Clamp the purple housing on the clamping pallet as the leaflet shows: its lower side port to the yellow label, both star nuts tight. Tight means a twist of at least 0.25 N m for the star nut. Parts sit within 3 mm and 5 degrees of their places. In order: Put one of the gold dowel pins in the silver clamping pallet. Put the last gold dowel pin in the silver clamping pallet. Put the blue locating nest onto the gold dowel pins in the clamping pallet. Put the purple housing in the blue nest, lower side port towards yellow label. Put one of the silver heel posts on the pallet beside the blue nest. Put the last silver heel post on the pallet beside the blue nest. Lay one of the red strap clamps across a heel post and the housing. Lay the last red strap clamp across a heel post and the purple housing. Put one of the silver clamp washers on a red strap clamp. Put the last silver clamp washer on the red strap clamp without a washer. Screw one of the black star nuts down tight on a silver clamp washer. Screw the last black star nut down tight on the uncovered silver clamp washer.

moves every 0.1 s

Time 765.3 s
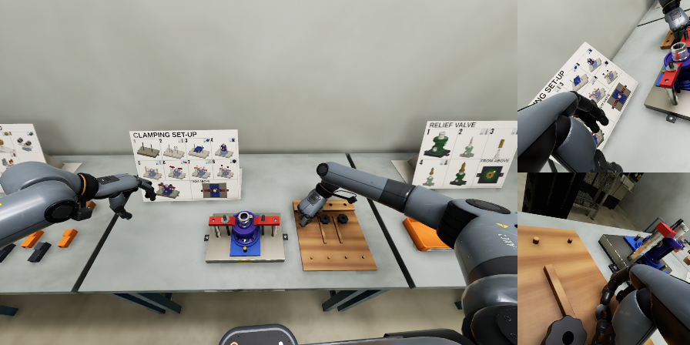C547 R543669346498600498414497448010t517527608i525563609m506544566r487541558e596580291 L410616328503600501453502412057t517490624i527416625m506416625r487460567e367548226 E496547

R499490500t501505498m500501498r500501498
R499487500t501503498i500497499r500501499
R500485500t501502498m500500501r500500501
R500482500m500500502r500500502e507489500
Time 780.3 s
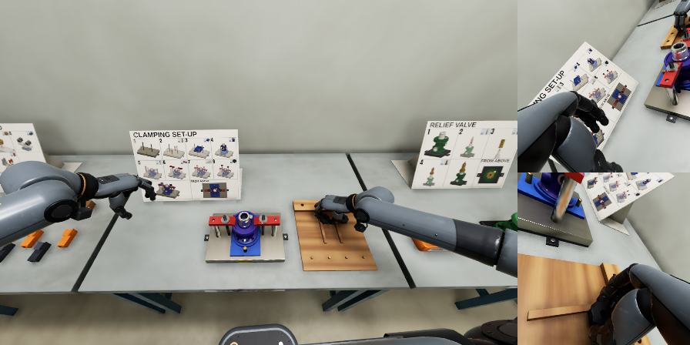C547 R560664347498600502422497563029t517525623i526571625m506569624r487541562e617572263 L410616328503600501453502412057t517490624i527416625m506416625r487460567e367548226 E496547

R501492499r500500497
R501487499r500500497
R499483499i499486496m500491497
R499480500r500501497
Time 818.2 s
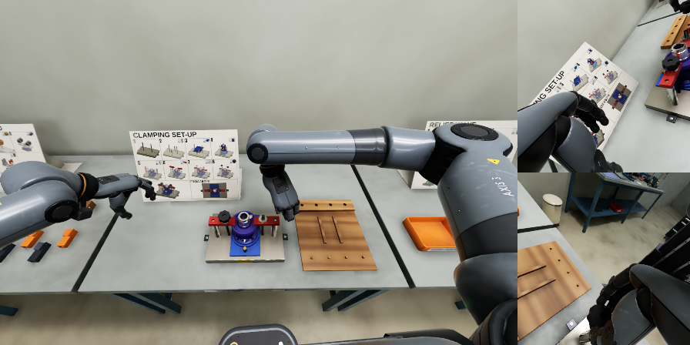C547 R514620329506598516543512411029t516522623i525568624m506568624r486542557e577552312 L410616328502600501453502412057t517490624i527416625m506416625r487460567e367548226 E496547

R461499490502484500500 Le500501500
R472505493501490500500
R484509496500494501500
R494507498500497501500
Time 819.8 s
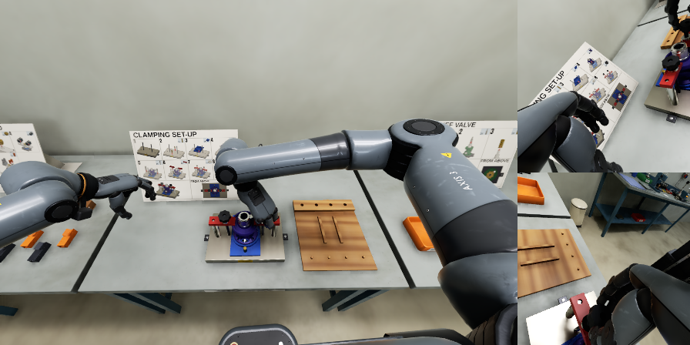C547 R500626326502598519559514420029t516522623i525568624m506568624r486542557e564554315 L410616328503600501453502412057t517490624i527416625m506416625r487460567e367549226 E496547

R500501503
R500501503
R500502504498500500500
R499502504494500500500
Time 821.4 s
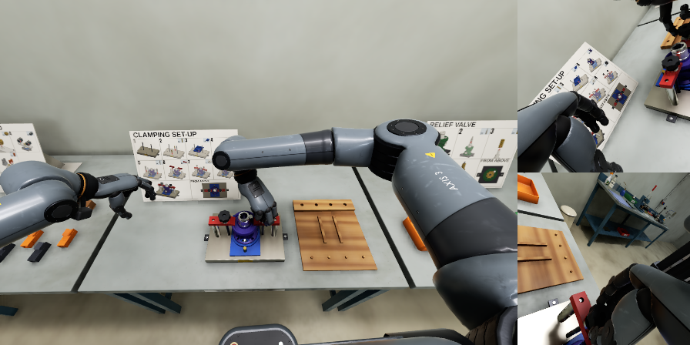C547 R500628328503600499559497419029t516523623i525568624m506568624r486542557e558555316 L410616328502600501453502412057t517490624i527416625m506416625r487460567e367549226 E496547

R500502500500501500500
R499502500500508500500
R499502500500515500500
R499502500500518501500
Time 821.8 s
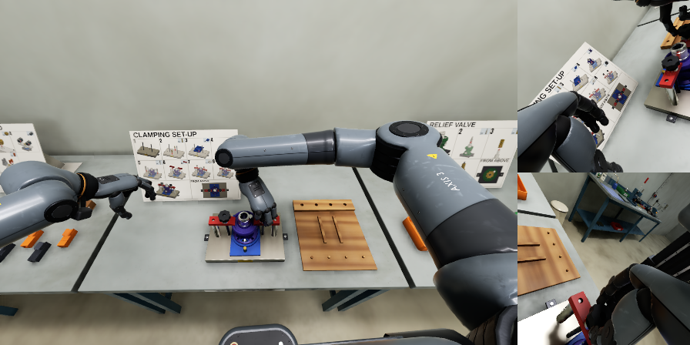C547 R500629328503600498549497413029t516523623i525568624m506568624r486542557e560556316 L410616328503600501453502412057t517490624i527416625m506416625r487460567e367549227 E496547

R499502500500519501500
R499502500500519500500
R499502500500517500500 L499500500
R499502500500511500500
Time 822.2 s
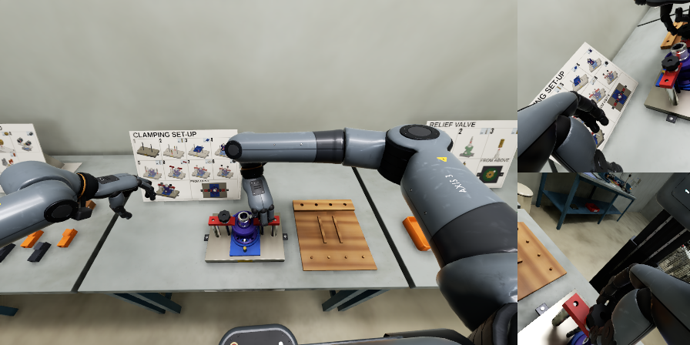C547 R499629328502600498524498403029t516523623i525568624m506568624r486542557e564557315 L409616328502600501453502412057t517490624i527416625m506416625r487460567e367549226 E496547

hold
hold
R499502498499500500500t502517496i499492498m500491497
R499502497t501506499i500497499m500497499
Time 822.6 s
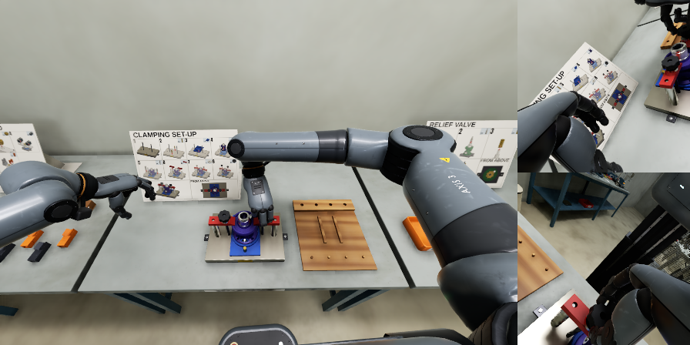C547 R499629328502600498521497402029t516523623i525568624m506568624r486542557e565557315 L409616328503600501453502412057t517490624i527416625m506416625r487460567e367549226 E496547

R500503494t500499500i500501500m500501500
R500503492i500502500m500502500
R501503489499500500500t500500499i500503500m500503500e504499499
R503502487t499502499i500503500m500503500e505497499
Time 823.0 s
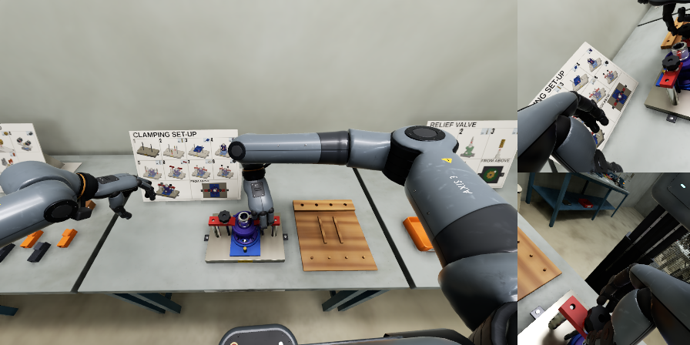C547 R500629325501600498521497402039t517515624i526570624m506570624r486542557e566557314 L410616328503600501453502412057t517490624i527416625m506416625r487460567e367549226 E496547

R504503485t500501499i501506500m500507500r500499502
R503503484t500499500i501511500m500512500r500499505
R503503484t501497500i501515500m500516500r500498506 L501499499
R505504483t500494500i502517500m500517500r500499506
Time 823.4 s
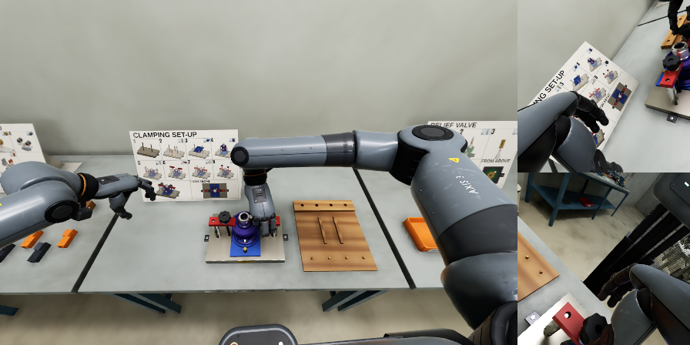C547 R501630321501600498521498402064t517500623i527581624m506582624r487541561e569556313 L410616328503600501453502412057t517490624i527416625m506416625r487460567e367548226 E496547

R511504483t500491500i502517500m500517500r500499505
R516503484t501489498i501514501m500517500
R517502483t502493498i501511500m500514500r500500502
R513501482i501506499
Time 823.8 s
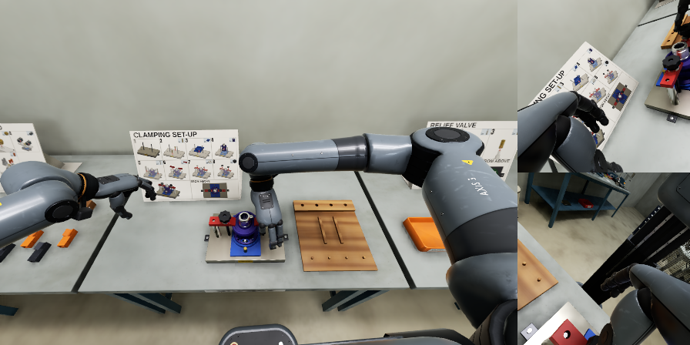C547 R506630317501600498521498402096t518481620i529602625m506603625r487540566e575556312 L410616328503600501453502412057t517490624i527416625m506416625r487460567e367548226 E496547

R505501481t500503501i500505499
R498500481t498505501
R490500483t496506501 L498501499
R484501488t493506501e490500504
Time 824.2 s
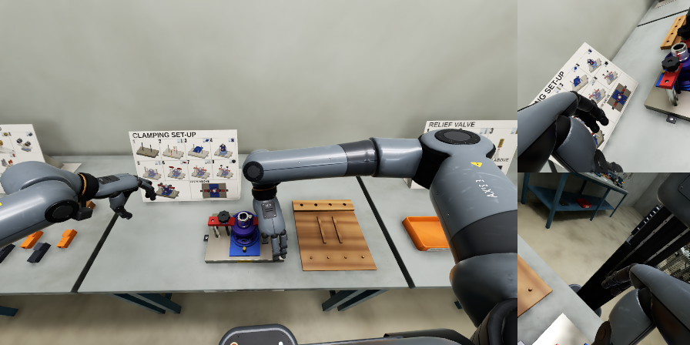C547 R506631310502600497519497402096t526483620i529606623m506607625r487540566e576556311 L409616328502600501453502412057t517490624i527416625m506416625r487460567e367549226 E496547

R480501493t492508502 L498500499
R477500500t487507502 L497500499
R479501509t487501501
R485501515t488498499
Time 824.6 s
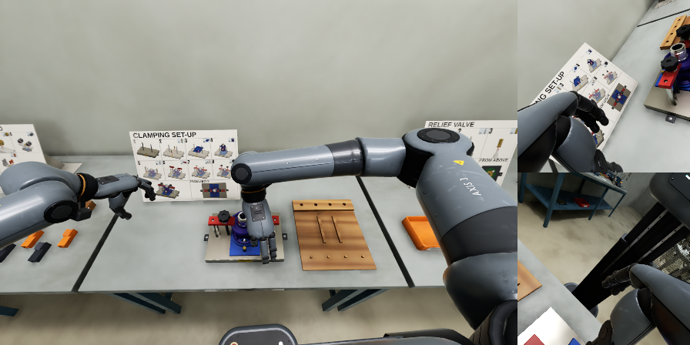C547 R499631310501600497520497402091t518499624i529606623m506607625r487540566e570557314 L409616328502600502453503412057t517490624i527416625m506416625r487460567e367549227 E496547

R495501519t493494498 L500501502500499500500
R504501518t499493498
R511500514t504492499 L503499500
R516499510t508492499 L502499500500501500500
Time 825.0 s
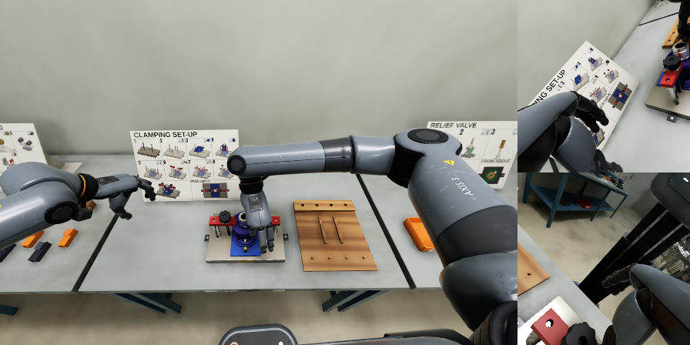C547 R499631316501600496521496402096t509490621i529606623m506607625r487540566e568558314 L410616328503600501454502411057t517490624i527416625m506416625r487460567e367549226 E496547

R518500505t510496499
R519501499t511501501e515495496
R517501491t509506503e514495496
R513501485t507509504
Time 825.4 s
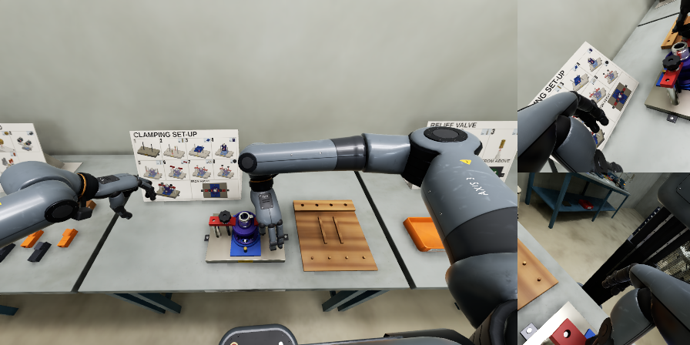C547 R505631317501600497521497402096t519480618i529606623m506607625r487540566e574556312 L410616328503600501453502412057t517490624i527416625m506416625r487460567e367549226 E496547

R506501481t503510505
R499501480t500510504
R490501484t497508503 L498500499
R485500489t495504501
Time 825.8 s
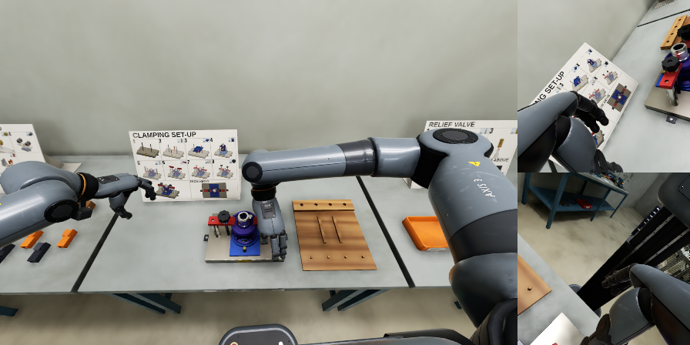C547 R505631310502600497520497402096t526491623i529606623m506607625r487540566e576556312 L409616328503600501453503412057t517490624i527416625m506416625r487460567e367549226 E496547

R482499494t494500500
R481500501t492496499 L498501500
R483500508t491493497
R488500513t492490496
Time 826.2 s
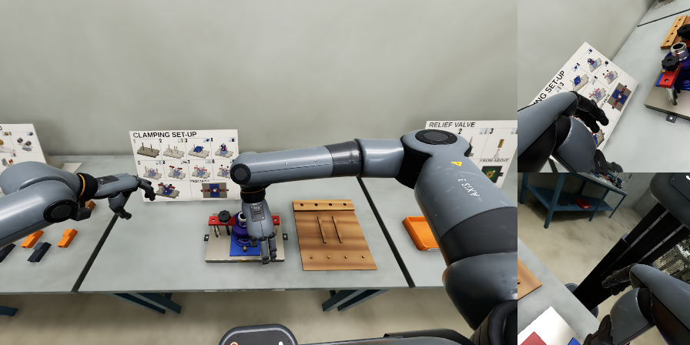C547 R499631310502600496521496402091t519499625i529606623m506607625r487540566e570558314 L409616328503600502454503411057t517490624i527416625m506416625r487460567e367549226 E496547

R494500511t494486495 L501500501
R499500506t498487496
R502500502t501490497 L502500501
Rt502495499
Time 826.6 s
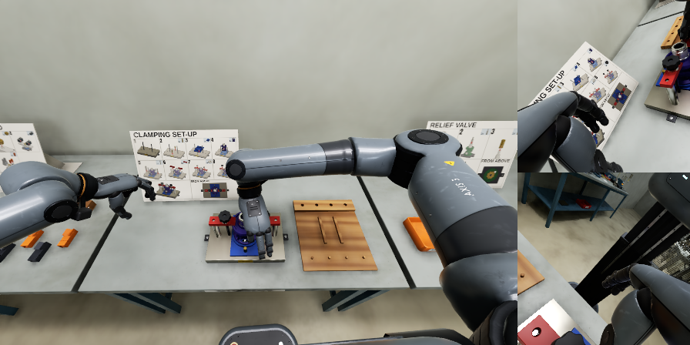C547 R497631312502600497521496402096t513485620i529606623m506607625r487540566e568558314 L410616328503600501453502412057t517490624i527416625m506416625r487460567e367549226 E496547

Rt503498500
Rt504499500
R501500502t505501501e499495501
R503499508t505503501e499495501
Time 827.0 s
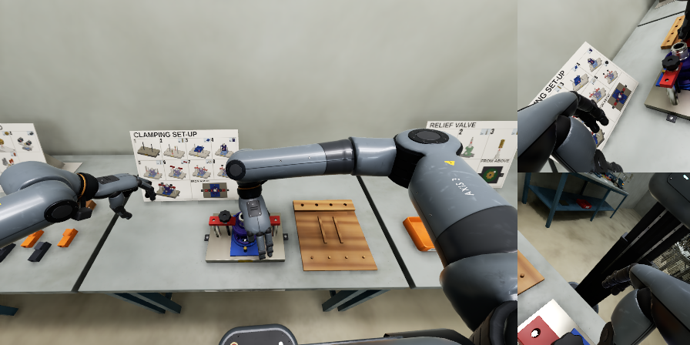C547 R497631312502600497521496402096t514482620i529606623m506607625r487540566e568557314 L410616328503600501454503411057t517490624i527416625m506416625r487460567e367549226 E496547

R505499514t505503502
R510499514t506502501
R515500511t507502501
R519501506t508503502
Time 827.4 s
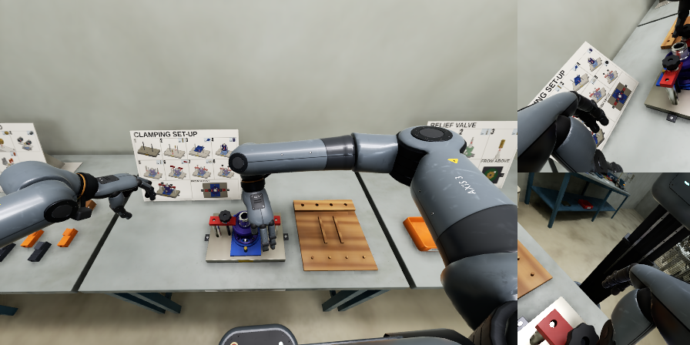C547 R500630318501600497522497402096t514482619i529606623m506607625r487540566e570557314 L410616328503600501454503411057t517490624i527416625m506416625r487460567e368549226 E496547

R519501499t508506503
R516501491t506508504
R511500485t503509503 L501499499
R504500482t500509503
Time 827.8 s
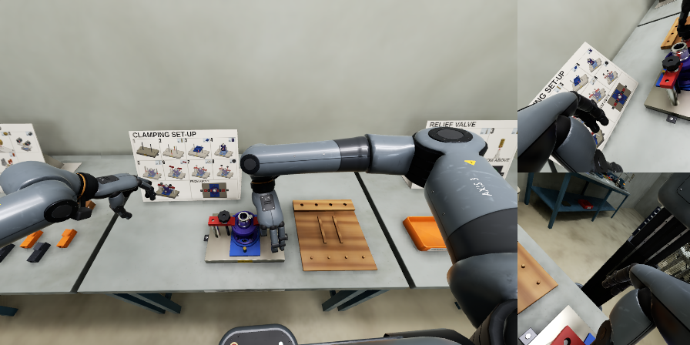C547 R506630315501600497521497402096t523484621i529606623m506607625r487540566e575556312 L410616328503600501454502411057t517490624i527416625m506416625r487460567e367549226 E496547

R497500481t498509502 L499500499
R490500484t496507502
R485500488t494504501e489500504 L498500499
R482500494t493499500
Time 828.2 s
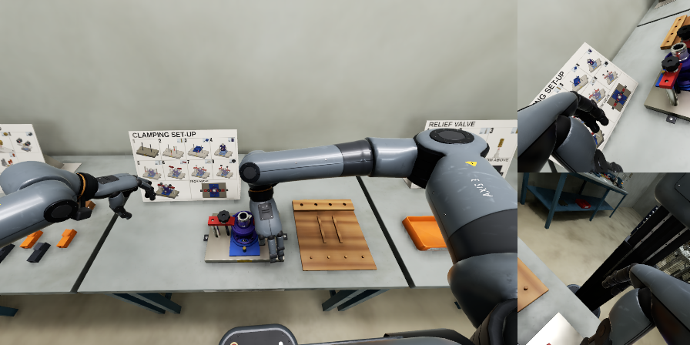C547 R503630309502600497520497402094t525496624i529606623m506607625r487540566e574556312 L409616328503600501453502412057t517490624i527416625m506416625r487460567e366549226 E496547

R481500501t491495498
R484500509t492492497
R489500515t492489496
R496500518t495486496
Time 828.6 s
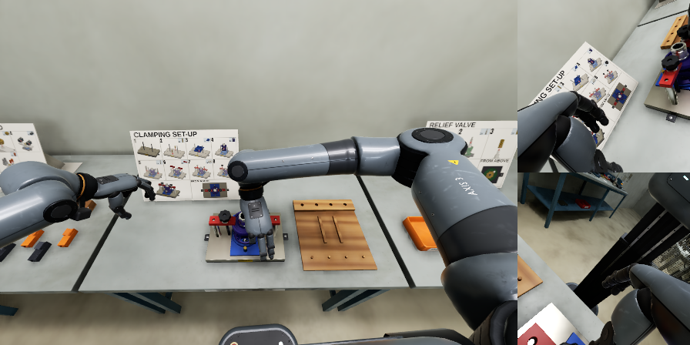C547 R498631312502600496521496402094t513496623i529606623m506607625r487540566e569558314 L409616328503600502454503411057t517490624i527416625m506416625r487460567e367549226 E496547

R503500518t500487496 L502500501
R510500515t503490497 L502500501
R515500511t505494498
R517500505t507499500 L501499500
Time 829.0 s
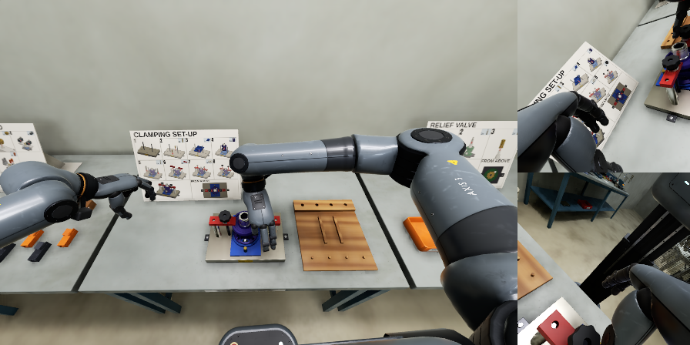C547 R501631318502600497521496402096t511482619i529606623m506607625r487540566e570557314 L410616328503600501454502411057t517490624i527416625m506416625r487460567e367549226 E496547

R517500498t507503502
R515501491t506506503e514494496
R511501485t504509504
R504500482t503511504
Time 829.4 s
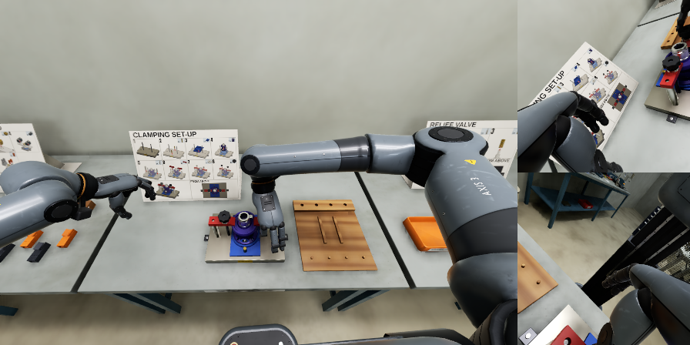C547 R506631315501600497521497402096t520481620i529606623m506607625r487540566e575555312 L410616328503600501454502411057t517490624i527416625m506416625r487460567e367549226 E496547

R498500481t500513504
R490500483t497512503
R485500487t494508502
R481500494t492503501 L498501499
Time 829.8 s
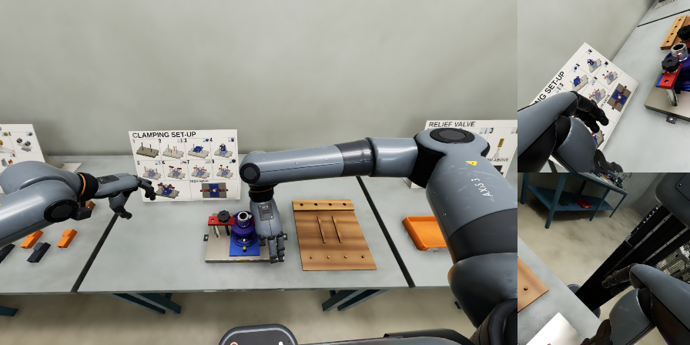C547 R503631309502600497520497402094t523496624i529606623m506607625r487540566e574556312 L409616328503600501454502411057t517490624i527416625m506416625r487460567e367549226 E496547

R481500502t493498499
R485500509t496494498
R490499513t497489497
R496499509t500490497 L501499501
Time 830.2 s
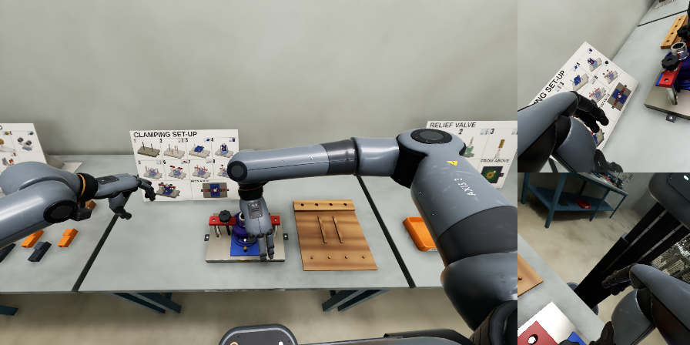C547 R497631312502600496521496402094t514496624i529606623m506607625r487540566e569558314 L410616328503600501454503411057t517490624i527416625m506416625r487460567e367549226 E496547

Rt502489497 L502499501
Rt503491497
Rt504492497
L500500501
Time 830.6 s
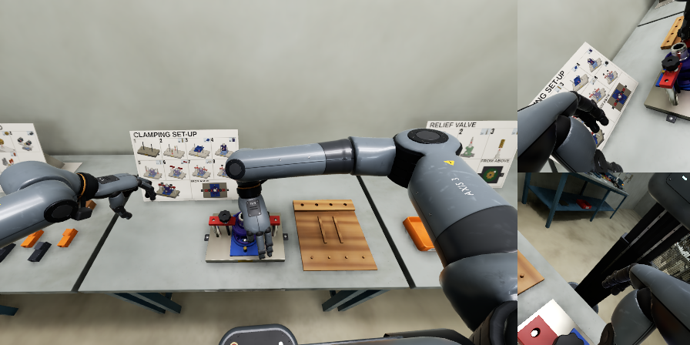C547 R497631312502600496521496402096t514488621i529606623m506607625r487540566e568558314 L410616328503600501454503411057t517490624i527416625m506416625r487460567e367549226 E496547

Rt505497499
Rt505499500
R502500501t506500501 L501500500
Rt506501501
Rt506503502
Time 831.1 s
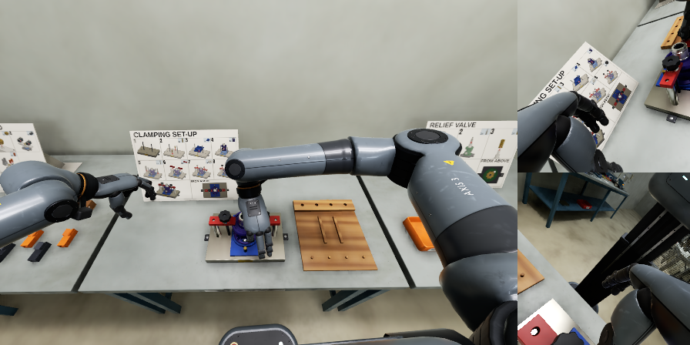C547 R497631312501600497522496402096t516488621i529606623m506607625r487540566e568558314 L410616328503600501454503411057t517490624i527416625m506416625r487460567e367549226 E496547

Rt507504502
Rt507503501
hold
Rt506503501
Rt506503501
Rt506501500
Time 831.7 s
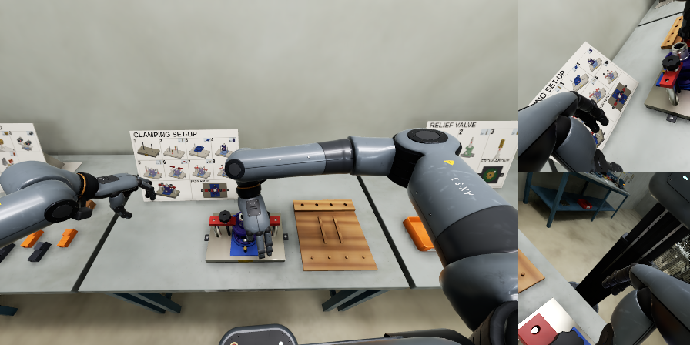C547 R497631312501600497522497403096t517490622i529606623m506607625r487540566e568558314 L410616328503600501454503411057t517490624i527416625m506416625r487460567e368549226 E496547

hold
Rt507501500
hold
R504500502
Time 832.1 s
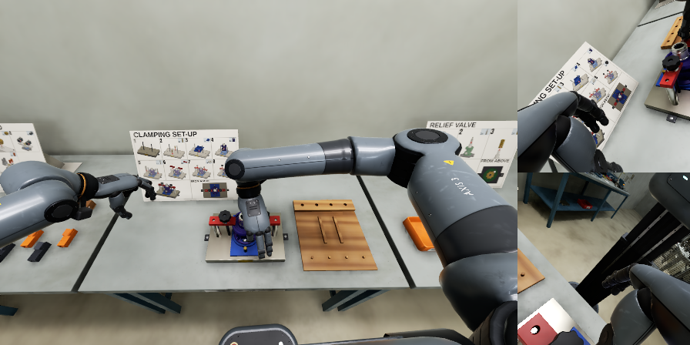C547 R497631312501600497522497403096t517491622i529606623m506607625r487540566e568558314 L410616328503600501454503411057t517490624i527416625m506416625r487460567e368549226 E496547

R505501509
R508502515
R513502515e505496499
R519502511
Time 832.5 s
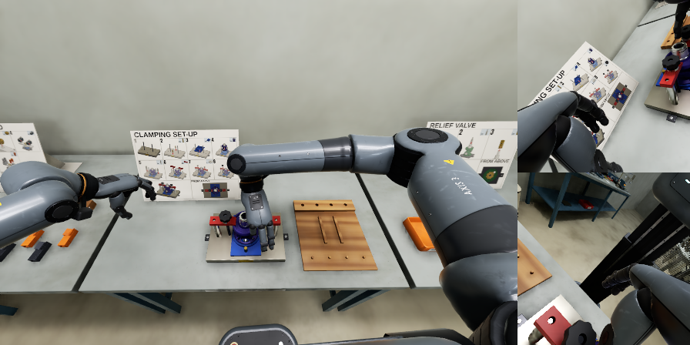C547 R499631318501600497523497403096t516489621i529606623m506607625r487540566e569558314 L410616328503600501454503411057t517490624i527416625m506416625r487460567e368549226 E496547

R522502503t509502501
R522501495
R518500487t504504501
R511499483t500504501
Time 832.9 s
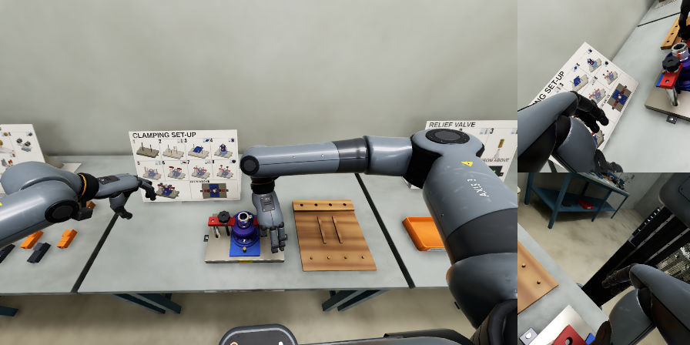C547 R506632316501600497521497402096t524490622i529606623m506607625r487540566e574557312 L409616328503600501454502411057t517490624i527416625m506416625r487460567e367549226 E496547

R502499483t496501500 L498500498
R495500485t494499500
R490500488t493498500
R485500492t491497499
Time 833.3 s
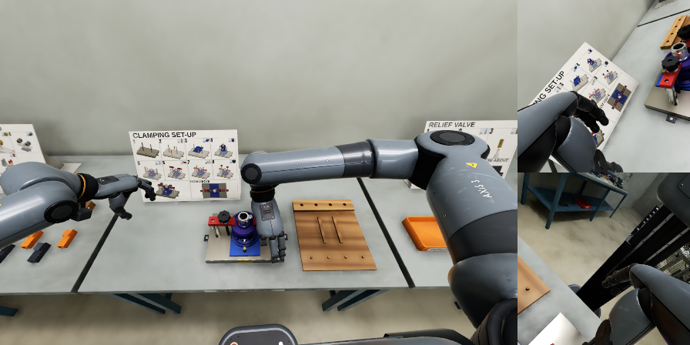C547 R504631309502600497520496402096t525493623i529606623m506607625r487540566e576557311 L409616328503600501454502412057t517490624i527416625m506416625r487460567e367549226 E496547

R481500496t490496498
R481500503t489493497e483499506
R484500511t492492497e485499505
R489500517t495490497e486501504
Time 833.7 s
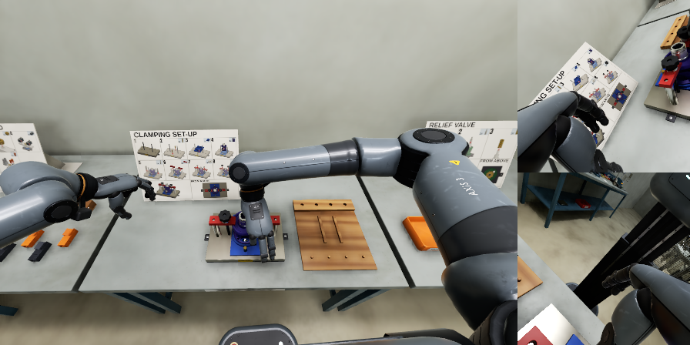C547 R498631311502600497521496402096t512494622i529606623m506607625r487540566e571558314 L410616328503600502454503411057t517490624i527416625m506416625r487460567e368549227 E496547

R497501520
R505500518t502494499 L503500502
R511500513t504499500
R515500509t506500501
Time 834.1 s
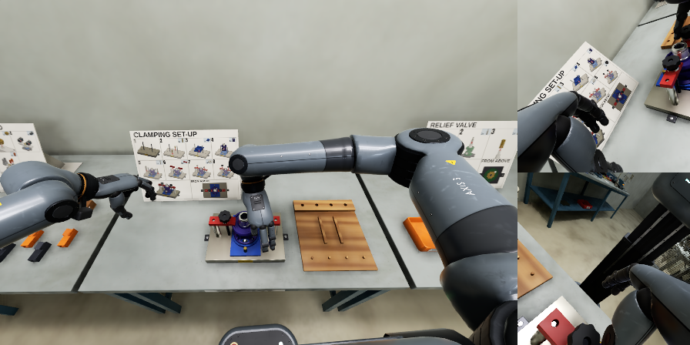C547 R500631317501600497522496402096t510486620i529606623m506607625r487540566e569558314 L410616328503600501454502411057t517490624i527416625m506416625r487460567e367549226 E496547

R517500502t508503501 L500499499
R517499498t509506502
R512499496t508509503
Rt505509503
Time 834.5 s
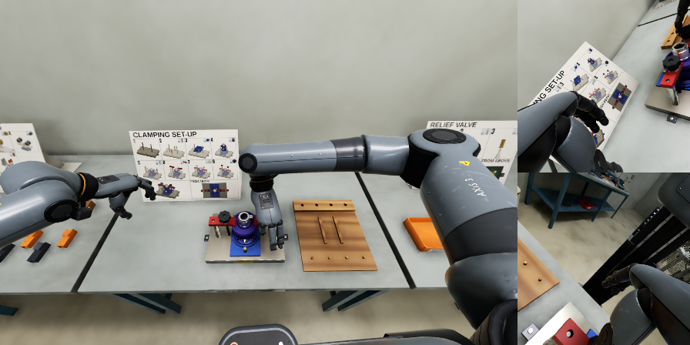C547 R505631318501600497521496402096t520487621i529606623m506607625r487540566e573557312 L410616328503600501454502411057t517490624i527416625m506416625r487460567e367549226 E496547

R501500496
Rt500507502
Rt499506501
R499500498t497505501 L499500499
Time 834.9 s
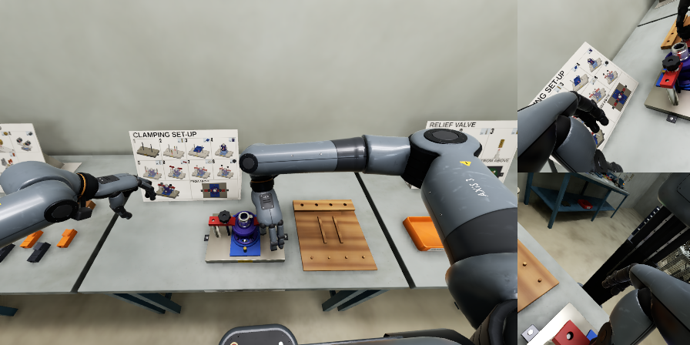C547 R505631318502600497521497402096t522489622i529606623m506607625r487540566e574557312 L410616328503600501453502412057t517490624i527416625m506416625r487460567e367549226 E496547

R501500498t496510503i499492502m500497500
R507500498t495507502i499486502m500491500
R510501499i499485501m500488500
R502500505t498504501i499489500m500488500
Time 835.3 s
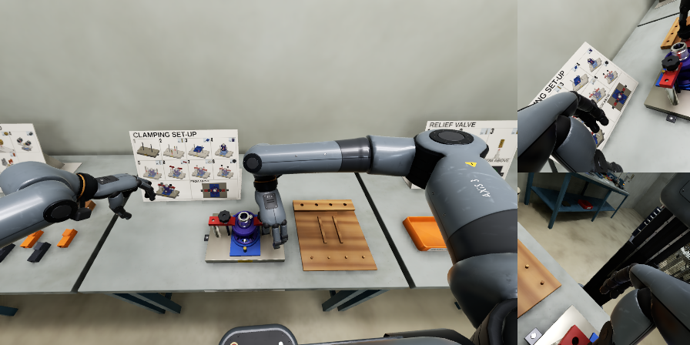C547 R508631318502600497521496402082t517495624i528591625m506597625r487540566e576557312 L409616328503600501454503411057t517490624i527416625m506416625r487460567e367549226 E496547

R492499512i499490500m500488500
R486498516i500496500m500488500e482500506 L500500501
R486498516i500496500m500490500e481499506
R487498516i500496500m500495500e482501505
